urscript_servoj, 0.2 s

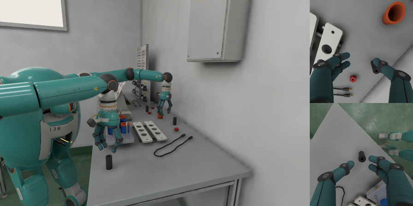R joints 99 44 -66 91 94 -96 -110, 489 -72 94, -4 0 -100, -100 3 4, 33, tips 0 -25 145, 12 25 147, -12 25 147. L joints 85 89 -70 79 -79 88 79, 494 493 86, -1 -2 -100, 35 93 -3, 54, tips 0 37 145, 12 -35 147, -12 -35 146. Torso joints 454. Base. Camera 873 -506 390, -41 89 -22, 91 42 2
servoj([1.7261, 0.7753, -1.1535, 1.5957, 1.6364, -1.6842, -1.9119]) # right
rq_move(188) # right
set_thumb([0.000, -0.025, 0.145]) # right
set_index([0.012, 0.025, 0.147]) # right
set_middle([-0.012, 0.025, 0.147]) # right
servoj([1.4820, 1.5512, -1.2198, 1.3775, -1.3705, 1.5298, 1.3851]) # left
rq_move(145) # left
set_thumb([0.000, 0.037, 0.145]) # left
set_index([0.012, -0.035, 0.147]) # left
set_middle([-0.012, -0.035, 0.146]) # left
set_torso([0.454])
set_base([0.000, 0.000, 0.0000])

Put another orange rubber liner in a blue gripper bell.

rq_move(189) # right
set_thumb([0.000, -0.026, 0.145]) # right
set_middle([-0.012, 0.024, 0.146]) # right
servoj([1.4267, 1.6507, -1.2166, 1.3790, -1.3337, 1.5033, 1.3988]) # left
rq_move(146) # left
set_base([0.000, 0.000, -0.0001])
